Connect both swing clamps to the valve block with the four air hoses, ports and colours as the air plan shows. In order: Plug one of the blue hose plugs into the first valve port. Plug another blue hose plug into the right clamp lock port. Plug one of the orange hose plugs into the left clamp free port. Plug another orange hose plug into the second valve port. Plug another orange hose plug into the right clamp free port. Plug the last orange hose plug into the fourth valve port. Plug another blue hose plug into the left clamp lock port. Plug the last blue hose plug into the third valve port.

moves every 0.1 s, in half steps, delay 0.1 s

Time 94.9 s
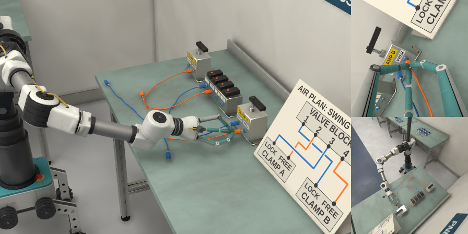C533 R548751615589534532468594488003t500494698i508502699m491503699e393708591

R515490509
R517488511
R521488513m509497497
R521490511
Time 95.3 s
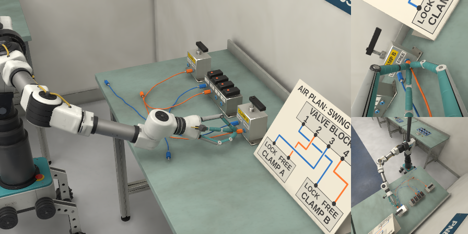C533 R550750615589534532468594488003t500495698i508503699m491504699e395708592

R523488513
R523490515
R523490515
R523490515
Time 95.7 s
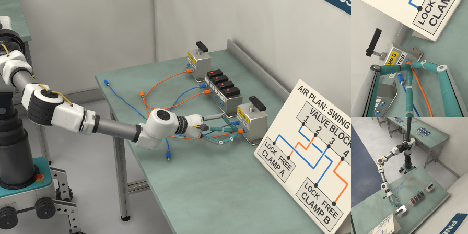C533 R551750615588534532468594488003t500496697i508505699m490506698e397708593

R521490515
R513492513
R505496510
R498498508
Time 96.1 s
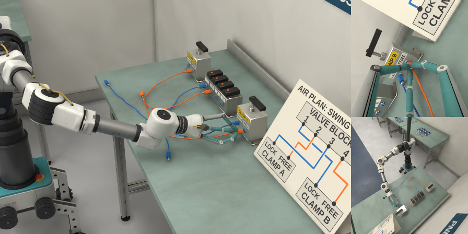C533 R551750615588534532468594488003t500497697i508505699m490506697e397708593

R494498506m509495499
R496496506t500497500i495498498m505498499
Rt500491502i502502500m498502501
Rt500487502i507505501m494505501
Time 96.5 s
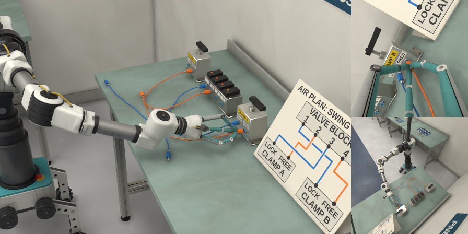C533 R550751616588534532468594488004t500494697i509503699m491504698e396708592

Rt500489502i508506501m492506501
Ri507505501m493505501
Rm497502500
Ri500501500m500499500
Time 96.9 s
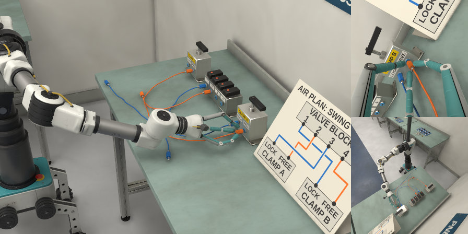C533 R551751616589534532468594488025t500482700i517510700m483510699e396708592

Ri499499500m501499500
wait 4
R496496500
R498496500
hold
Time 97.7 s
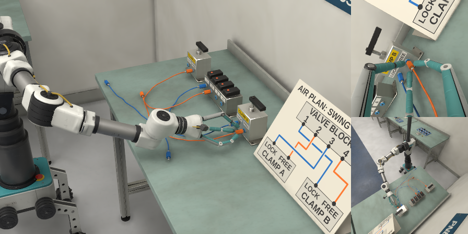C533 R551751616589534532468594488024t500482700i516509700m484509699e395708592

hold
hold
hold
R494492502498498508500
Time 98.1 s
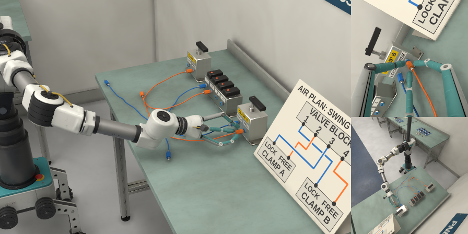C533 R551751616589534532468594488024t500482700i516509700m484509699e396708592

R492492500495498516500
R494488500493498520500
R494492498493498518500e525482517
hold
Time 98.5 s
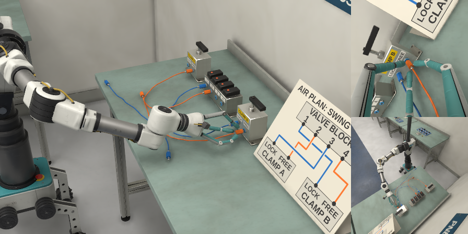C533 R550751616585542532460591485024t500482700i516509700m484509699e398704594

hold
hold
R496492502500500502500t500503500i497499500m502499500
Rt500505500i495498500m504498500
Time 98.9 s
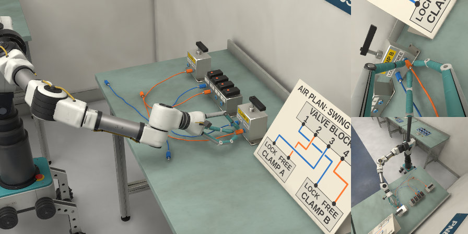C533 R550751615584545532458589484023t500482700i515509700m484509699e399704594

R496494502t500505500i495497500m504498500
Rt500505500i496497500m504498500
Rt500505500i496497500m504498500
Rt500504500m504497500
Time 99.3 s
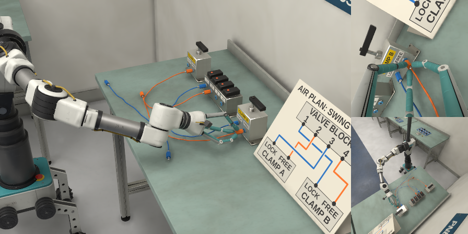C533 R550751615583545532457589484011t500489700i510505700m489507700e399704594

Rt500503499i497498499m503498499
Rt500507497i490494496m510494496
R496492502t500507497i489494495
R502490506t500507497i488494495m512494495
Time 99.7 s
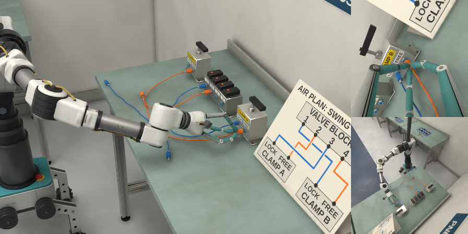C533 R550751615583545532458589484003t500494698i508503699m491504699e399704594

R511488509t500507497i487494494m513494494
R519488513t500507497i486493494m514493494
R525488515t500510496i481490491m519490492
R527488516t500511496i477487489m522487490e534510524
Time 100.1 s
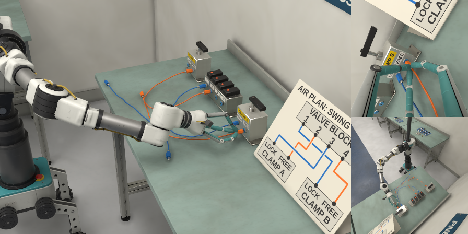C533 R551750615583546532457589484002t500499696i508505699m491506698e401703596

R527490516t500511495i476485488m524485489
R525492517
hold
R507494510
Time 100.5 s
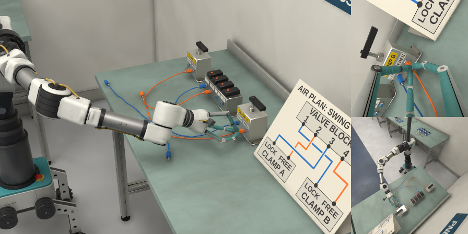C533 R553750616583546532457589484003t500501695i507507698m490508698e403704597

R496496506e498516498
R492498502
R488498503t500509496
R490498503t500504499i484489493m517489493
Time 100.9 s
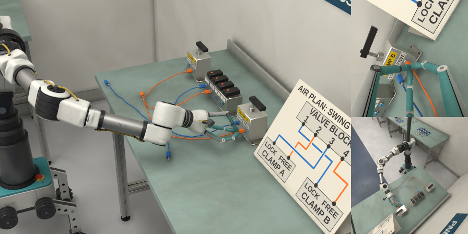C533 R552751616583546532457589484001t500498695i507505698m491505698e401706596

Rt500493502i498498498m504498498
Rt500485504i507504501m495504501
Rt500483504i509506501m493506501
Rt500487503i510507502m492507502
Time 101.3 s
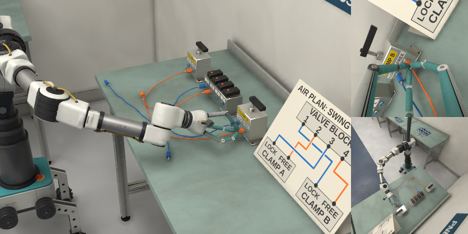C533 R552751616583545532458589484017t500484699i512507699m487507699e400706595

Rt500497501i504503501m496503501
Rt500501500m499500500
hold
Rm501499500
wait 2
R484470507496498508500t500498500i501501500m498501500
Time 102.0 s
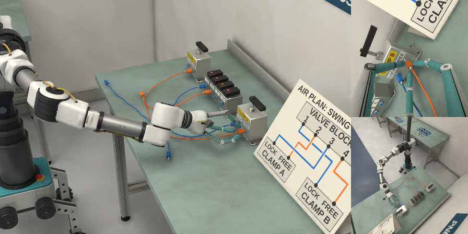C533 R552751616583545532458589484025t500482700i516510700m484509700e400706595

R471448510493494516500m498501500
R447430523488482527500e504472504
R424434537484470533500e506476504
R409450554482458533500e502482504
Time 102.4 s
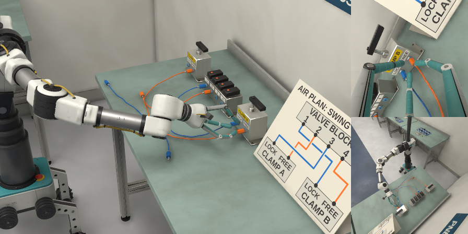C533 R546744618577554534451584478028t500480700i517510700m482510700e399702595

R400462564484448529500e502484504
R394476577487442521500e498490500
R393484583491440513500
R393492587496438506500
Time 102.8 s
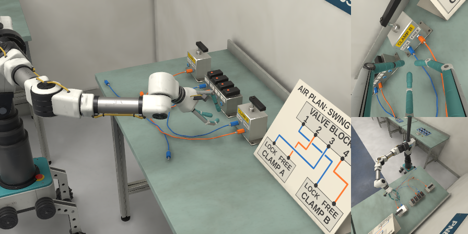C533 R529740629557568547448574456028t500480700i517511700m482510700e397700593

R393498587498438504500
R393502589502438502500
R395506591506438500500
R395508589510438497500
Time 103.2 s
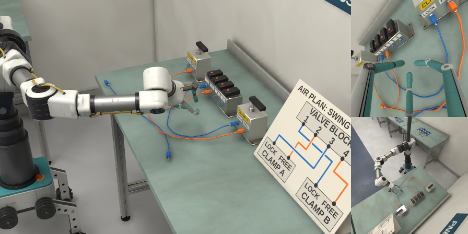C533 R511740644537569562465572440028t500480700i517511700m482510700e394703591

R397510588512440497500
R399514588514440497500
R399518588518442497500
R401522588520442499500
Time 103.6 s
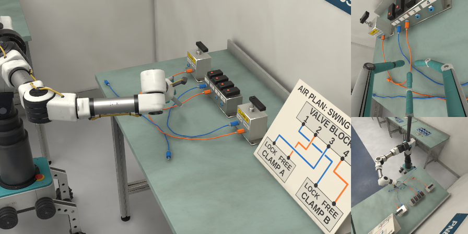C533 R492742659514565575488576437028t500480700i517511700m482510700e393705590

R405526588524444501500
R415530583524450501500
R424534575524458503500e525502513
R442536560522472503500e517502509
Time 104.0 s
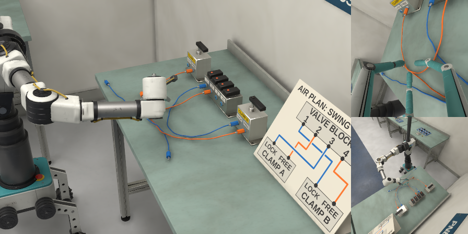C533 R476746674490554583507584446028t500480700i517511700m482510700e395706592

R457534545518484503500
R476524528
R487512513
hold
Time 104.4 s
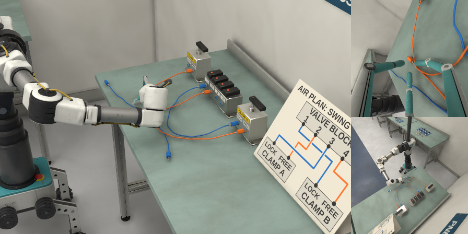C533 R468751681481546587510589455028t500480700i517511700m482510700e396706592

hold
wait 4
R498500502
hold
hold
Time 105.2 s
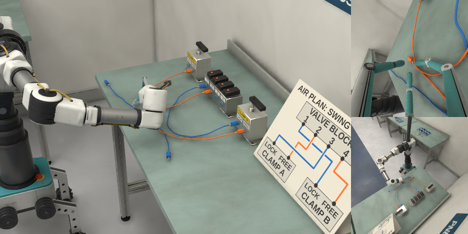C533 R468752681481546587510589455028t500480700i517511700m482510700e396706592

hold
hold
R493496516498498500500
R490496533494498498500
R485500555482500495500
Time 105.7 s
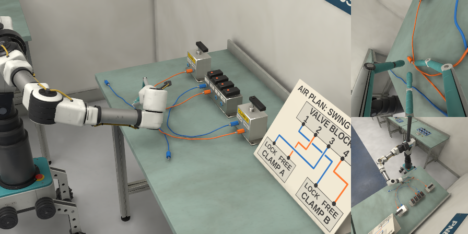C533 R468752682480546586510589455028t500480700i517511700m482510700e396706593

R484506567467500492500
R484514567459500490500
R487522557459500492500
R490528541470500494500
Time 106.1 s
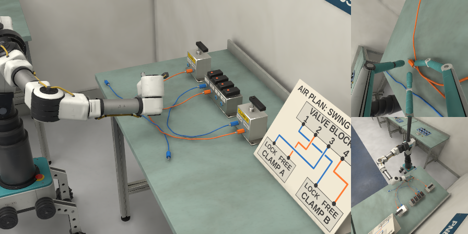C533 R466755692482561577514579440028t500480700i517511700m482510700e399703595

R493526524
R493518512
hold
R496508504498500500500
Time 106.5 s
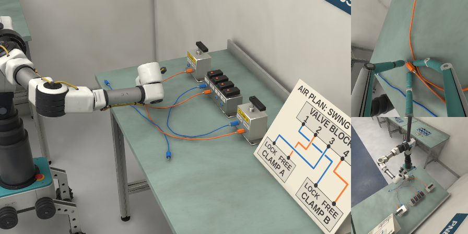C533 R465759695484569571516572433026t500480700i517507699m483508699e401703596

R496506504t500504500i498503501m502501501
Rt500506500i496501501m504500501
Rt500506500
Rt500505499i496502501m505500500
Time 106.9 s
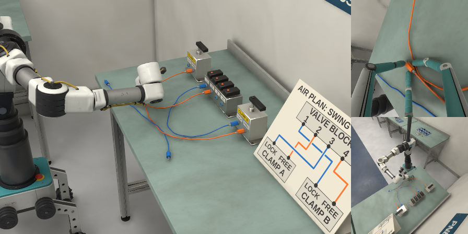C533 R465759695484569570516572432018t500484700i514504698m485506699e401702596

Ri498503500
Rt500507497i492500498m509498497
Rt500507498i491499498m510497497
hold
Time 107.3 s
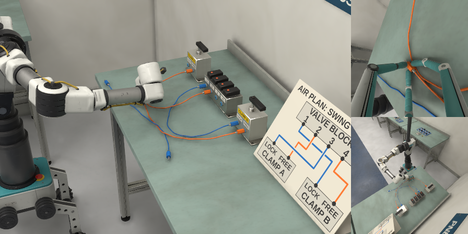C533 R465760695484570570516572432012t500489698i513503698m488505699e401702596

R494500500
R490494501
R482488501500498500500
R472482506500490500500
R465480512500484500500
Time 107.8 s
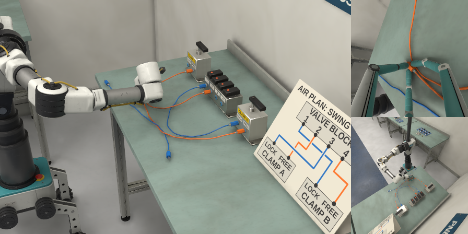C533 R463758695483570570516572432006t500494697i511503698m491503698e400703595

R465488520500480500500
R468500526500480500500t500494502i500503501m499503501
R477510523500484500500i500504502m499504502
R485514517t500492502i502505502m496506502
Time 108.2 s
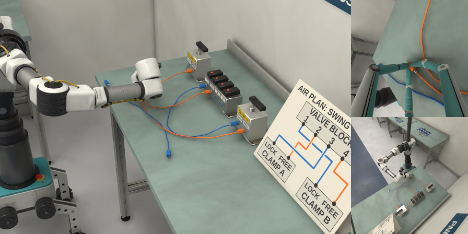C533 R458758699476570568524572435010t500489699i511505699m490505699e403702597

R491510509t500490501i508507501m491507501
Ri508507500m491507500
Rt500495500i507507500m492507500
Ri506507501m493507501
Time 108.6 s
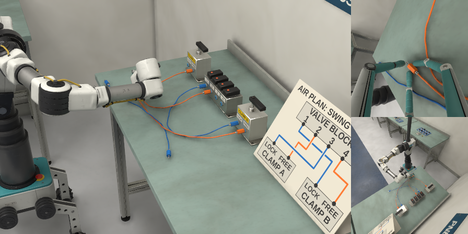C533 R457759700474569567525572435025t500480700i517508699m484509698e403702597

Ri505507501m494506502
R498500500m494506502
R500490496502500500500m494506502
R503478490506500502500i504507502
R510470469516500507500m496506502
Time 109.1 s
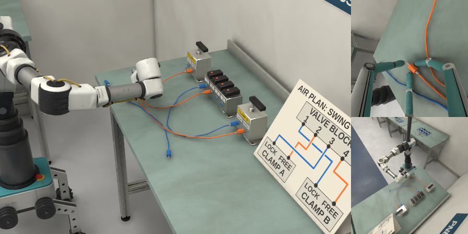C533 R457758699474569568525573436034t500480700i520514700m479513700e403702597

R517468449527500510500i500501501m500501501e485506489
R520476437535502512500i497496500m504497500
R520484439535502512500i496495499m505495499
R517492449529500510500i497496499
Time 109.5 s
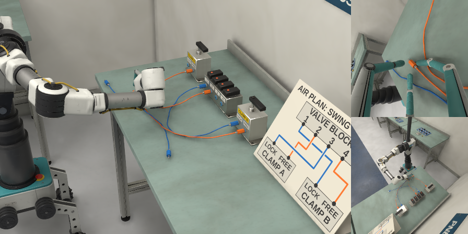C533 R460753691470555578519584449031t500480700i519512700m480512700e400704595

R514494461520500507500
R507494478512500503500
hold
hold
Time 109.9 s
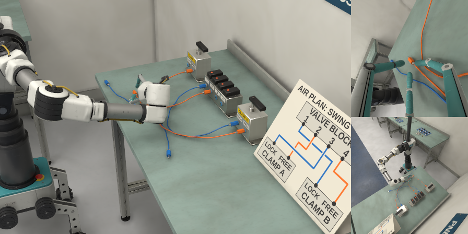C533 R462752686469546583517589457029t500480700i518511700m482511700e400705595

hold
hold
R493506516
R488512531498498500500
R483526543494498498500
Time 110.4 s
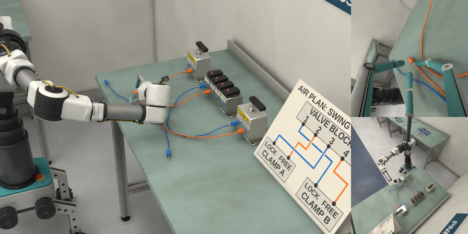C533 R462753688469546583517589457029t500480700i518511700m482511700e400705595

R483536545492498498500
R484540537492500498500
R488536527494500498500
R493522516
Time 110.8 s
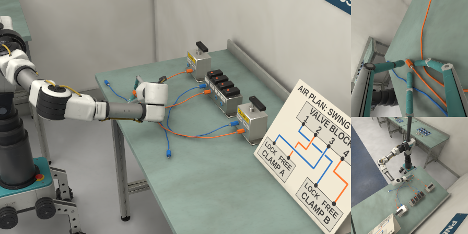C533 R460759694468549581518587454026t500480700i517508699m482508699e402706596

hold
Rt500503500i498503501m502503501
Rt500505500i497502501m505502501
Rt500505500i497503502
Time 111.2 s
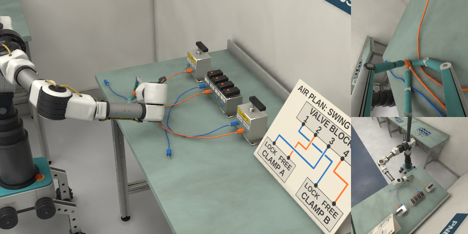C533 R459760694469550581518586453020t500482700i515504698m484504699e402706597

Rt500505500i496503502m505503501
Rt500505500i496503501m506502501
Rt500505500i495502501
Rt500505500i494502500m506502500
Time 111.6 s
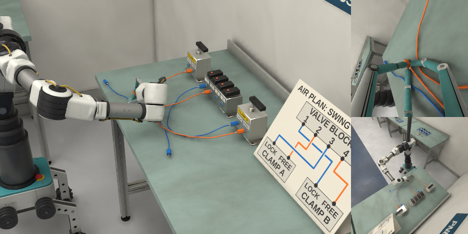C533 R459760695469550581518586453011t500488700i512502699m489502700e402706597

Rt500501499i498504500m503503499
Rt500506498i492501498m509500498
Rt500509496i489498496m513497496
hold
R496496500t500509498m510498497
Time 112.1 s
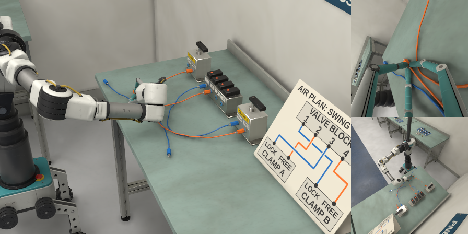C533 R459760695468550581518587453006t500490699i509501698m492501699e402706597

R496488500t500508498
R496476502
R496462502
R496448502
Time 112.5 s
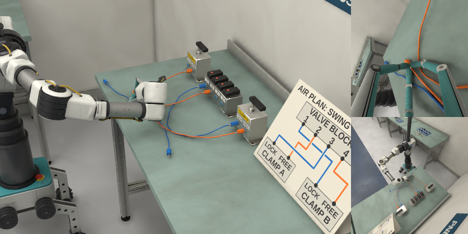C533 R459757695468550581518587453003t500494698i509503699m492503699e402705596

R496446500
R498458500
R498476500
hold
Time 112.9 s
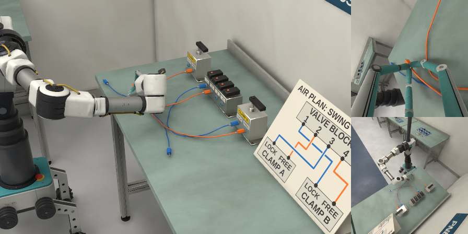C533 R459751695469550581518586453002t500495698i509503699m492503699e401705596

hold
hold
R502484498490504497500
R510472493477510491500
